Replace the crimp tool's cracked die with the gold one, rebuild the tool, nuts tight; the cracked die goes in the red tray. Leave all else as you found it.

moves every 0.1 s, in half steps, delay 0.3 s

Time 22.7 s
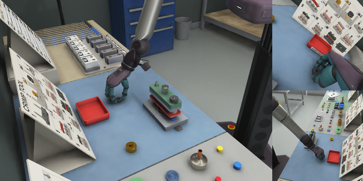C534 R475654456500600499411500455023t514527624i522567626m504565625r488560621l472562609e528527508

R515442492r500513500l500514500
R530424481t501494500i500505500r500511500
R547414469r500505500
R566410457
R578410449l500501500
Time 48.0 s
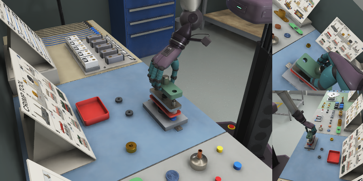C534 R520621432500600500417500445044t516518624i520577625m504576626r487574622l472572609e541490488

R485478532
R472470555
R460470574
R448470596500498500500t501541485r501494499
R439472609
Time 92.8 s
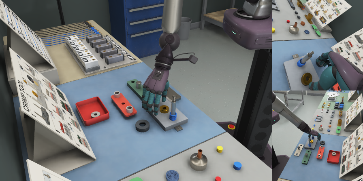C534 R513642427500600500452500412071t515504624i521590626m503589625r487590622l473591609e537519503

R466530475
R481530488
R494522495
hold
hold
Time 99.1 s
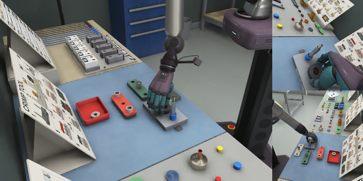C534 R520647433500600500452500412049t515514625i521579625m504577626r487572622l472585609e535524510

R478384510500520500500r500506500l500502499
R464384513500522500500
R443406519500520500500
R428438524500520500500
R408484530500520500500l499503499
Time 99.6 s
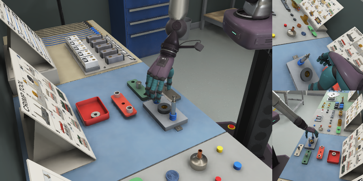C534 R517627434500600500442500419077t514501625i521592626m504592626r487592622l473592608e550501505

R397522534500522500500
R393554535500522500500
R397570534500524500500
R410576532499522501500
R425576527500520503500
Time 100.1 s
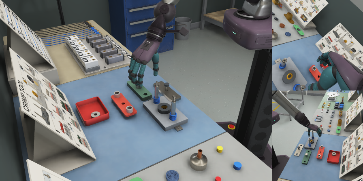C534 R500620439501600500430500428077t514501625i521592626m504593626r487593622l473593608e551499500

R443572521500516503500
R460566515501514501500
R478554510500512500500
R489542506
R496524504499506501500e485528511
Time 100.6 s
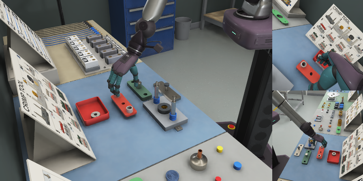C534 R482636444501600500421500439077t514501625i521592626m504593626r487593622l472594607e540514498

Re491516510
hold
hold
hold
hold
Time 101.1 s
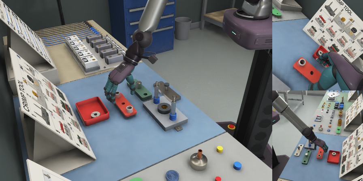C534 R480643445500600500418500443077t514501625i521592626m504593626r487593622l472594607e537519499

R501520501t501503500i500496500m500495500r500496500l500495502
R503538500
R501550501t500503500i500496500m500495500r500496500l500495501
R501544501t500503500i500496500m500495500r500496500l500496500
R501528501500498500500t500503500i500496500m500495500r500496500l500496500
Rt500503500i500495500m500495500r500495500l500495500
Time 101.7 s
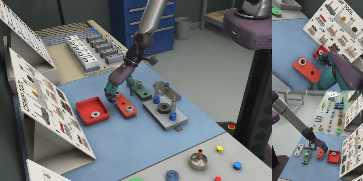C534 R480647445500600500418500443070t515503625i521589625m504588626r487589622l472589609e535524500

R501502501t500503500i500495500m500495500r500495500l500495500
Rt500503500i500495500m500495500r500495500l500496500
Rt500503500i500495500m500495500r500495500l500496500
Rt500504500i500495500m500494500r500495500l500495500
Rt500504500i500495500m500494500r500495500
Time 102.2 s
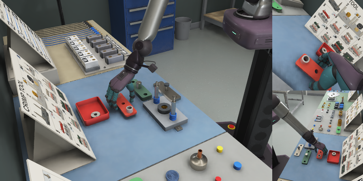C534 R480652445500600500418500443059t515507625i521582625m504581626r487582622l473581609e533527501

Rt500504500i501500500m500499500r500495500l500495500
Rt500504500i500501500r500494500l500495500
Rt500505500r500494500l500495500
Rt500501500r500497500l500495500
Rt500510499i500494500m500496499l500501500
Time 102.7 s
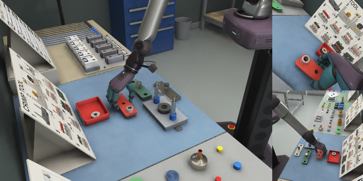C534 R480652445500600500418500443049t515513625i521578626m504575626r487574622l472574609e533527501

Rt501520496i500489498m500493498r500496499
Rt502527494i500486498m500492498r501495498
Rr501494498
R501496501t502527494i500485497m501490498r501495499l500498500
R501484501t501527494r500496499
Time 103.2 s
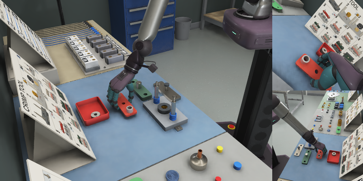C534 R480652445500600500418500443045t516516624i521576626m504575625r488572622l472572609e533527501

R501468501
R506444500
R510422498
R521404495
R531398493500502500500
R548402489
R563412484
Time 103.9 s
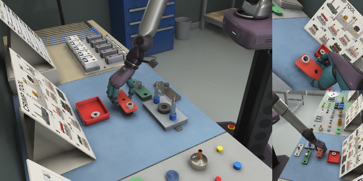C534 R481643444500600500418500443045t516515625i521576625m504574626r487572622l472570609e538517499

R577428480
R585440477e555438487
R594454474e549450490
R596462474e545458489
R599472474e542464487
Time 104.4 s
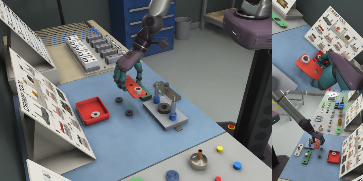C534 R490627442500600500417500443045t516515625i521576625m504574626r487572622l472570609e548503495

R596480474500502500500e535472485
R588494477e519486488
R574506481e505498488
R550516489e490512493
R531520493e483518495
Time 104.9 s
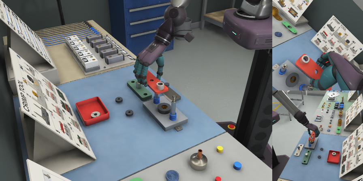C534 R511619435500600500417500444045t516515625i521576625m504574626r487572622l472570609e558493493

R514516499e484516497
Re491510498
hold
hold
R500506503499498499500
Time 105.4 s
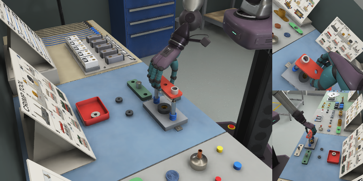C534 R520623433500600500417500444045t516515625i521576625m504574626r487572622l472570609e556495493

R499514501498496496500
R497522503
R499522501
R501518501
R501514501
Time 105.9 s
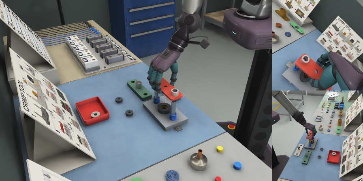C534 R519626433502600499418501443045t516515625i521576625m504574626r487572622l472570609e553498494

R503510503
R503508503
R501506501
R501504501
hold
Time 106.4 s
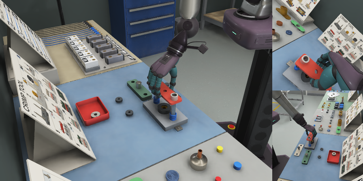C534 R520630433502600499418501443045t516515625i521576625m504574626r487572622l472570609e550501494

hold
hold
R503512503
R503530503
R500548503
R500556503
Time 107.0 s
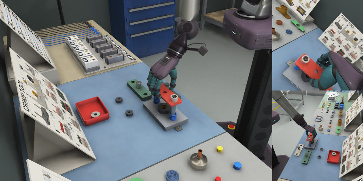C534 R519631433502600499418501443045t516515625i521576625m504574626r487572622l472570609e548503494

R501550501
R503540503t500528493m500491497
hold
R503508503
hold
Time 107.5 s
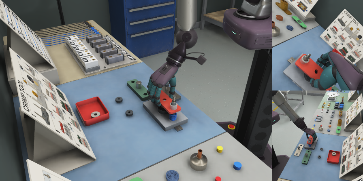C534 R519642433502600499418501443045t516515625i521576625m504574626r487572622l472570609e541513494

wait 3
R501498501t499514498i499493499m500495499r500498500
R501496501t501500500i500499500m500499500r500500501
R501486501t500498500i500502500m500502500r500502500l500502500
R503470503t500497500i501504500m500504500r500504500l500505500
R503448506t500492500i500511500m500512500r500513499l500515500
R505430510t499484500i500517500m500518500r500519500l500521498
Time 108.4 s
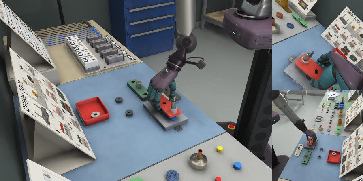C534 R519644433502600499418501443047t516513625i521577625m504574626r487573622l472570609e540514494

R505408521t499488500i500512500r500516500e565414518
R508394536t500494499
R512394565
R517408588501500501500t500501500l500501500
R523440615
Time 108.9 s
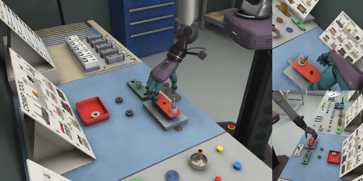C534 R520631434502600499418501443079t515499625i521593626m504593626r487593622l472593608e551500496

R524476629l500501500
R523522626
R523558612500500500500
R518584584
R513596557e428602589
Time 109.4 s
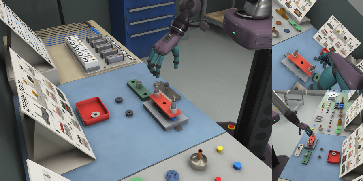C534 R523617455501600500418501443079t515500624i521594626m504594626r487594622l472595607e564489515

R507594534
R505584518
R503566508
R504550504
R503530500
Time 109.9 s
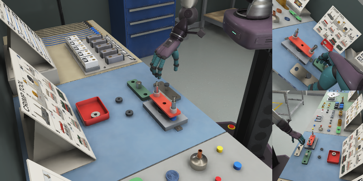C534 R526634469501600500418501443079t515500625i521594626m504594626r487594622l472595607e550508532

R501514501500502503500
hold
hold
R501498501500500500500
hold
